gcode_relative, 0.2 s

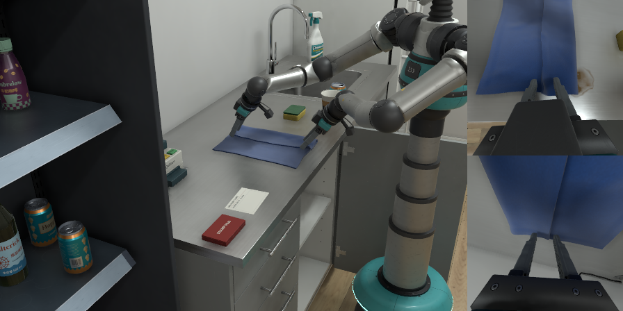R 530 -388 941, 23 -46 -86, 71 68 -18, 34. L 335 -195 943, 36 -49 -79, -63 -76 18, 34. Camera 1010 1239 1677, -25 -86 -44, -96 29 -3

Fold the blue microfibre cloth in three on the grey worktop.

T1 G91 G1 X7.4 Y7.5 Z19.3 A0.0 B-0.7 C0.5 S34.2
T2 G91 G1 X7.5 Y7.6 Z18.4 A0.7 B0.0 C-0.4 S34.4
